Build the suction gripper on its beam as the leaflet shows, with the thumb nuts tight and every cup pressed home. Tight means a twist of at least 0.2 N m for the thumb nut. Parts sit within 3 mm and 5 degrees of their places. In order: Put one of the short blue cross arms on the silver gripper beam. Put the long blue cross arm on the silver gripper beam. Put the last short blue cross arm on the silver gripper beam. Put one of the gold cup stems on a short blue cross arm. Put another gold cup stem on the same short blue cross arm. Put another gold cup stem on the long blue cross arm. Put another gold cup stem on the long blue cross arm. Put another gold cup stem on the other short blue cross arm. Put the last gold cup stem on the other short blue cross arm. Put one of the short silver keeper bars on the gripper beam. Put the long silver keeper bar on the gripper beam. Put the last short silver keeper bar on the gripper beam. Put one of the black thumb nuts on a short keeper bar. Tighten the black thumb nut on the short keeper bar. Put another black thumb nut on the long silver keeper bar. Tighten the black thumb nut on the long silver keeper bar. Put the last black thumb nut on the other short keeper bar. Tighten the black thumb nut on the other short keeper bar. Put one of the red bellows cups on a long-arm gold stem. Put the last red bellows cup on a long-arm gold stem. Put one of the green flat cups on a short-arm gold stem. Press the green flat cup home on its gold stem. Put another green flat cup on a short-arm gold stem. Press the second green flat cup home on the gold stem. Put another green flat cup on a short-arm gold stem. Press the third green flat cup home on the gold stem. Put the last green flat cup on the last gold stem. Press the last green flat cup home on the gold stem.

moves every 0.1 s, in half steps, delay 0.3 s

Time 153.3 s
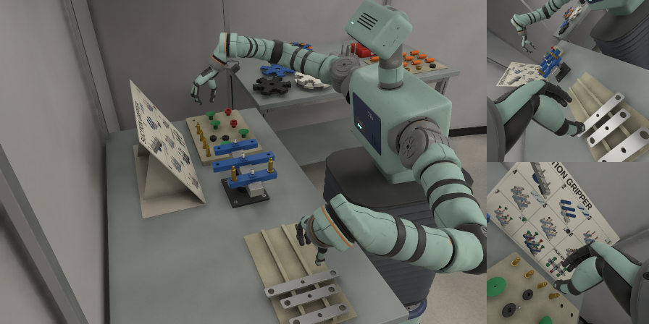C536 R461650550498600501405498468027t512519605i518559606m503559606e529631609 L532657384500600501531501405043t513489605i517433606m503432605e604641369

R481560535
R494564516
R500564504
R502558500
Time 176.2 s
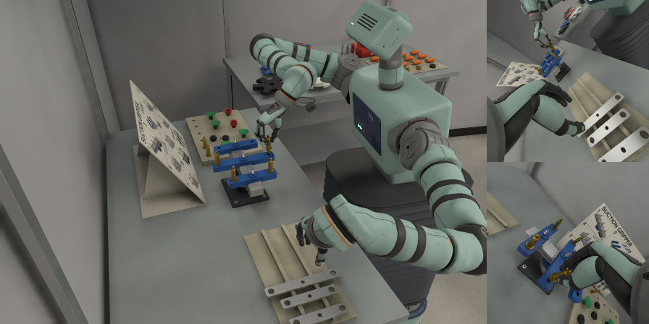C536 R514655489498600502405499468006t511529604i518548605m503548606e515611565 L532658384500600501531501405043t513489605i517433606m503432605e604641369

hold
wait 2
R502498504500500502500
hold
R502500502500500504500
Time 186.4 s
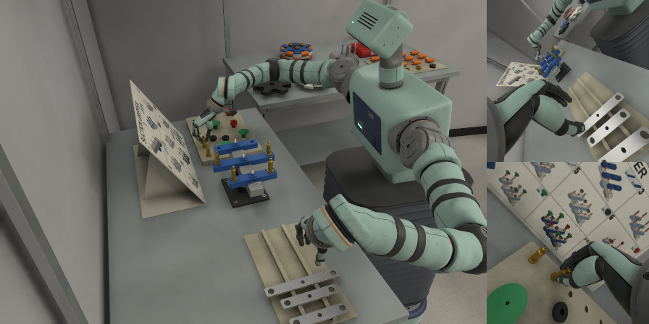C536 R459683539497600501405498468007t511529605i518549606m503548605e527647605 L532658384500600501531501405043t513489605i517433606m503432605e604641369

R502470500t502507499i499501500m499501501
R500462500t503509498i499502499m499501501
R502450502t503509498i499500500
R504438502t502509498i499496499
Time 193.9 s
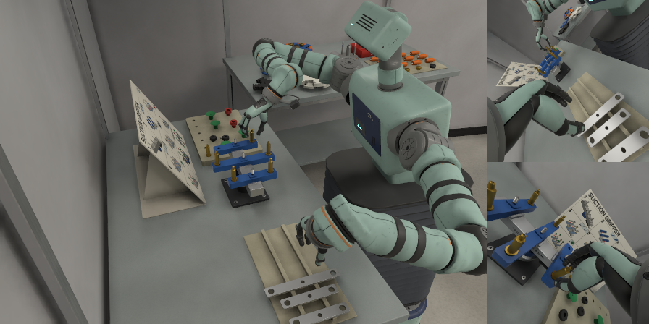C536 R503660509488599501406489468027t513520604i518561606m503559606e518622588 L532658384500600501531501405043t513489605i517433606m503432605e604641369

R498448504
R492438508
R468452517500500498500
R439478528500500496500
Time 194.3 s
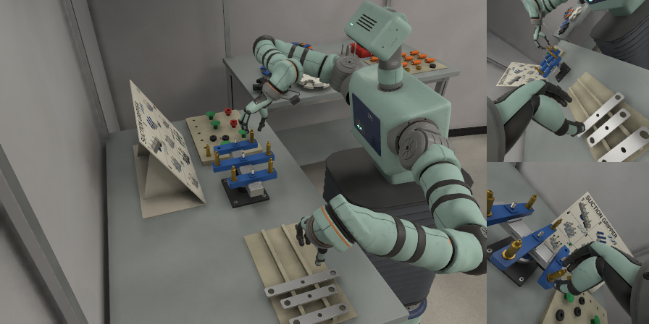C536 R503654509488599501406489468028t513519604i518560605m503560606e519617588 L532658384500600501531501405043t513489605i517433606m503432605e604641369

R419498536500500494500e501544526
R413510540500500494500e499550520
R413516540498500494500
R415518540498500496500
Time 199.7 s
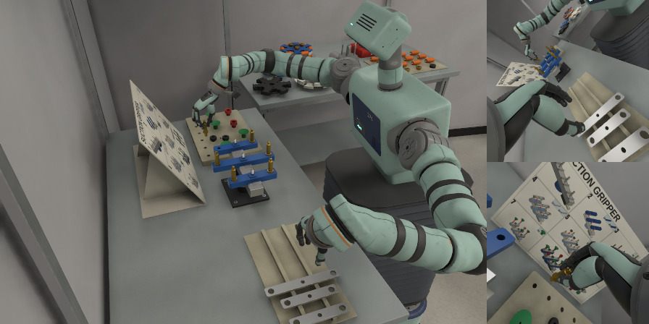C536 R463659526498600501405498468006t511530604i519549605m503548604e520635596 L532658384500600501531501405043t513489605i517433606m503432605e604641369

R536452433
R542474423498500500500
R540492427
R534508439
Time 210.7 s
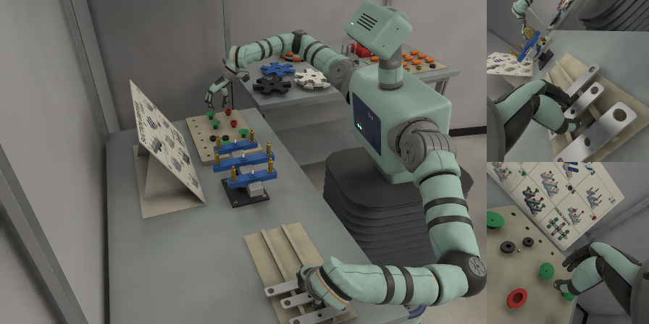C536 R470671577498600501405498468027t513520604i518560606m503559605e553628628 L533692381500600502531501405027t513481604i517441605m504441605e607664373

Li500505500m500499500
Lt500496499i500502499m500502499
Lt501486497i500505498m500506498
Lt501479495i500509497m500508498
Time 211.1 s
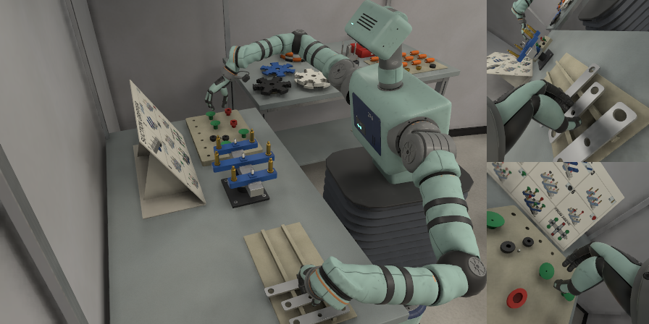C536 R470671577498600501405498468027t513520604i518560606m503559605e553628628 L533692381500600501531501405023t513480604i517445605m504445605e607664373

Li500510497
L502496502i499511497m500507498
L502490502i499512496m500508497
L502484500
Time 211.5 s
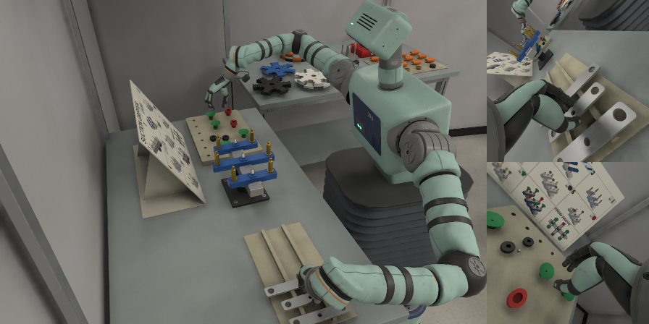C536 R470671577498600501405498468027t513520604i518560606m503559605e553628628 L533692381500600501531501405019t513478604i518446605m503446605e607664373

L502478500
L502474500t502483494i500510497m501506498
L504466500
L504458502
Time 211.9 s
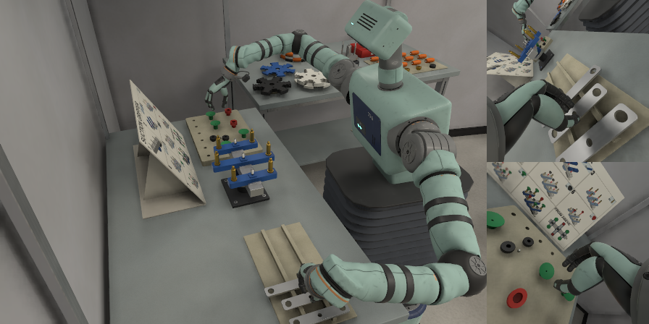C536 R470671578498600501405498468027t513520604i518560606m503559605e553628628 L533690381500600501531501405013t512475604i517449604m503449604e607662373

L500448506
L496438514e486470494
L491436534
L483438554t504482493
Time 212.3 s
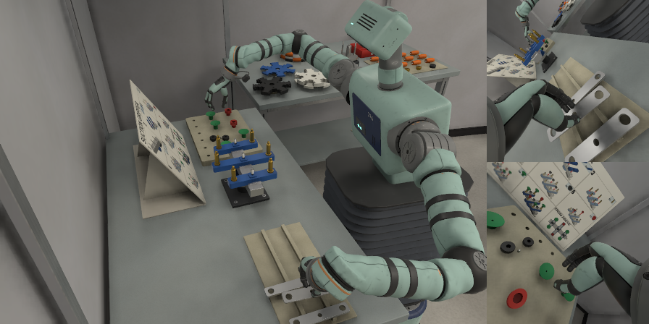C536 R470671577498600501405498468027t513520604i518560606m503559605e553628628 L533682381500600501531501405012t512475604i518450604m504449605e607656371

L478444569502500500500
L474450581
L472450585
L472448583
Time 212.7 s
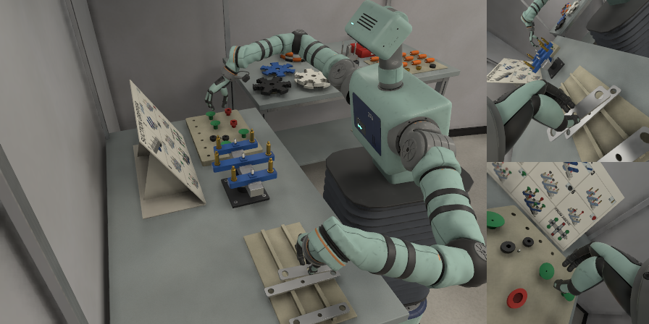C536 R470671577498600501405498468027t513520604i518560606m503559605e553628628 L530669390500600501531501405012t512475604i518450604m504449605e602650370

L474450583e442492514
L476450583504502502500
L474450583
L472452583
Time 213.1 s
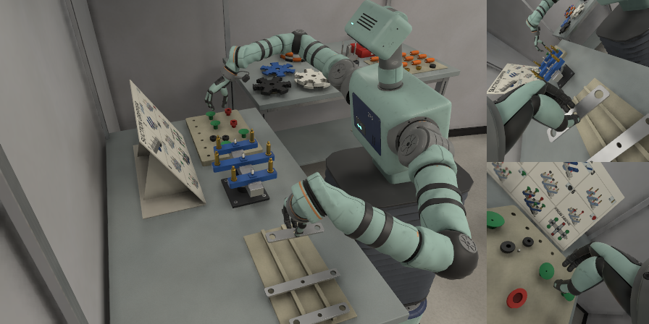C536 R470671577498600501405498468027t513520604i518560606m503559605e553628628 L524660405501600501531501405012t513475604i518450605m504449605e595646371

L470454585
L468460589
L468470591e423496542
L468480593
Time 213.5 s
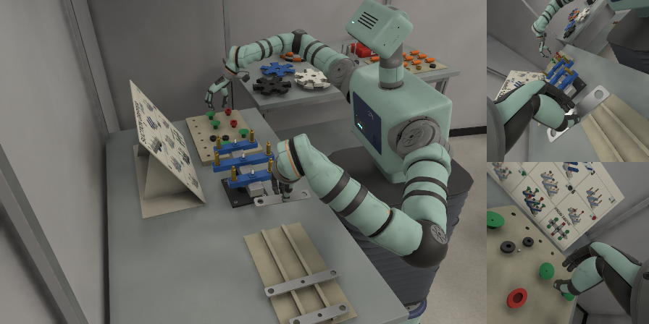C536 R470671577498600501405498468027t513520604i518560606m503559605e553627628 L518650423501600502530502405012t513475604i518450605m504449605e581642375

L468490593
L466496593
R504496500 L466498593
L468498591
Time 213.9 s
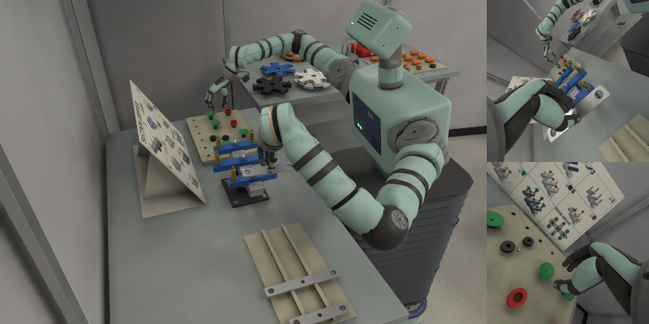C536 R470671578498600501405498468027t513520604i518560606m503559605e553628628 L510643446501600502530502405012t513475604i518450605m504449605e561639386

L468496593e442504570
L468496593e446504575
L468498595502500502500t504482494
L470500595
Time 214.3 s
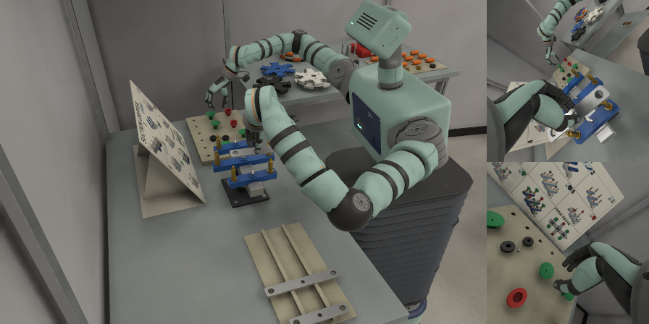C536 R470671578498600501405498468027t513520604i518560606m503559605e553627628 L502643466501600502530502405012t513475604i518450605m504449605e548638400

L470500591
L472500583
L476506571
L482512559
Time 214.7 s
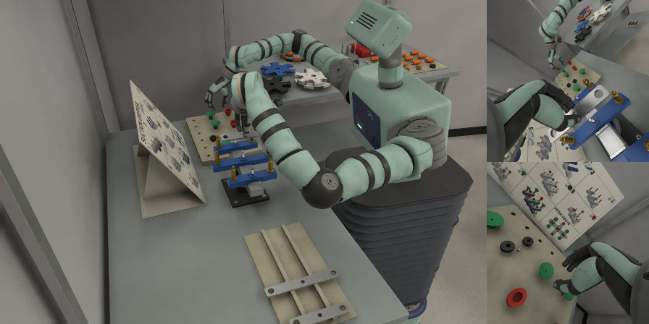C536 R470671578498600501405498468027t513520604i518560606m503559605e553627628 L495643487501600503530502405012t514475604i518450605m504449605e539636417

L489520536
L496524518
L500524506
L500520498
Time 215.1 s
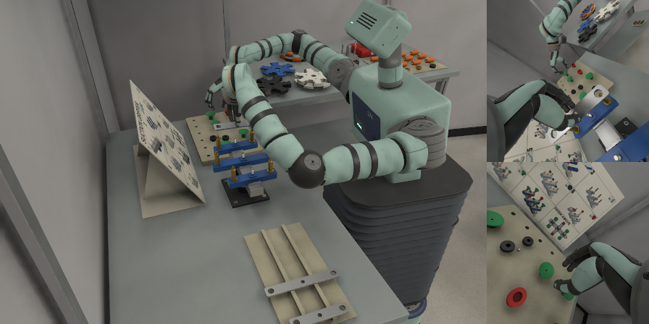C536 R470671578498600501405498468027t513520604i518560606m503559605e553627628 L489646501501600503530502405012t514475604i518450605m504449604e535636428

L502516498t503481493m499504499
L504512500
hold
L502500498
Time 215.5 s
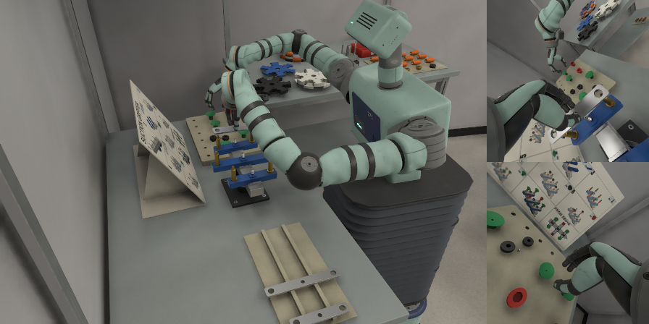C536 R470671578498600501405498468027t513520604i518560606m503559605e553627628 L488651502500600503530503405012t514475604i518450605m504449604e535640428

hold
hold
hold
hold
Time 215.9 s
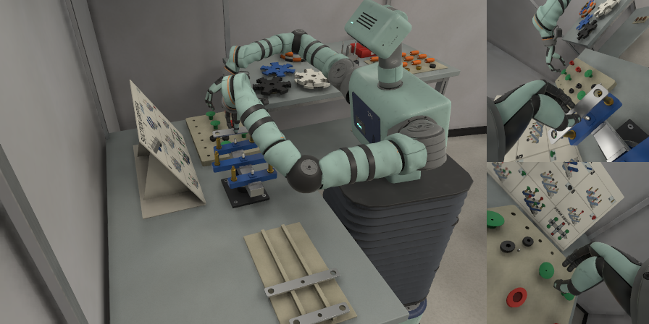C536 R470671578498600501405498468027t513520604i518560606m503559605e553627628 L488653503500600503530503405012t514475604i518450605m503449605e536641428

hold
L504496496
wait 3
L502496500498500500500
L502498500496500498500t502481493
L502500502492500496500
L502500502490500494500
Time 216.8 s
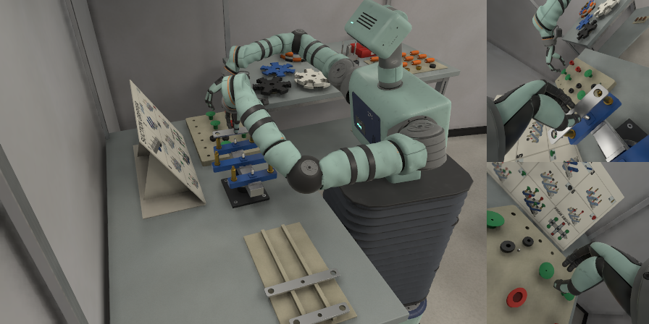C536 R470671578498600501405498468027t513520604i518560606m503559605e553627628 L488653502500600503530503405012t514475604i518450605m503449605e536641427

L502498504488500492500
L502500504486500492500
L504502504484500492500
L504502504484500492500
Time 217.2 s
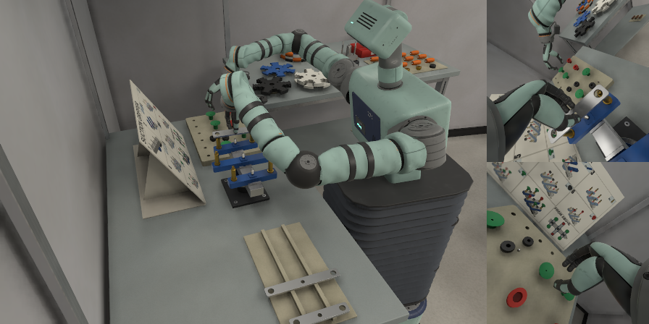C536 R470671578498600501405498468027t513520604i518560606m503559605e553627628 L488653503504600497530495405012t514475604i518450605m503449605e535637431

L502500502486500494500
L502500502488500494500
L502498500492500496500
L502498500496500498500
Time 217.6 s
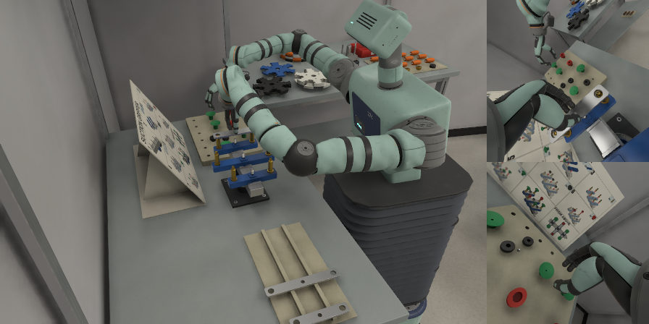C536 R470671578498600501405498468027t513520604i518560606m503559605e553627628 L489655503510599486529484406012t514475604i518450605m503449605e534633435

hold
L504496498
hold
hold
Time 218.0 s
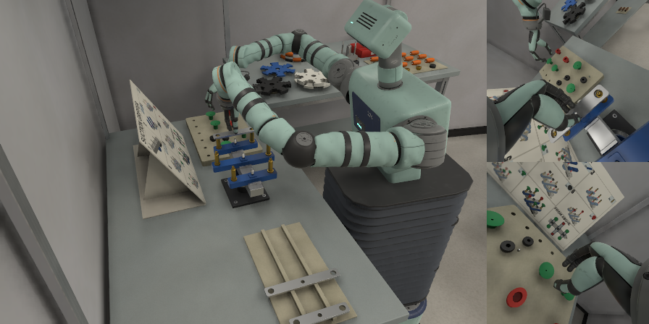C536 R470671578498600501405498468027t513520604i518560606m503559605e553627628 L488655504513597479529476407012t514475604i518450605m503449605e534631439

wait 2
L502500498498498500500
L502502498498496502500
L502504500
L504506498
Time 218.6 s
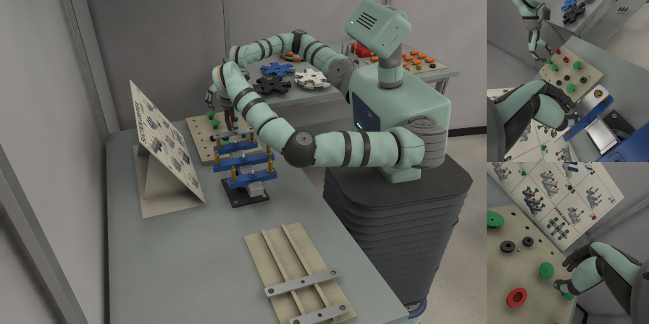C536 R470671578498600501405498468027t513520604i518560606m503559605e553627628 L488655504513597479529476407012t514475604i518450605m503449605e534631439

L504506498
L504506498
L502506498
L502504498t501481493i499508498
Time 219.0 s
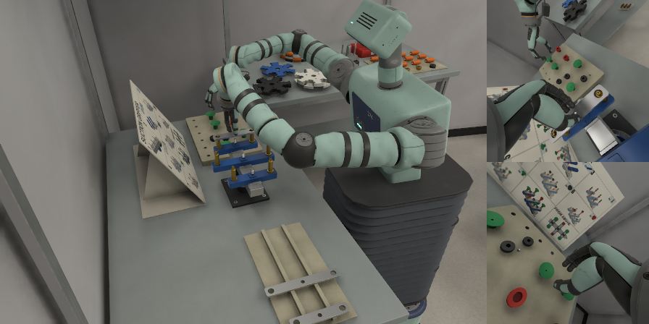C536 R470671578498600501405498468027t513520604i518560606m503559605e553627628 L488657504513597479530476408012t514475604i518450605m503449605e534631439

hold
hold
hold
hold
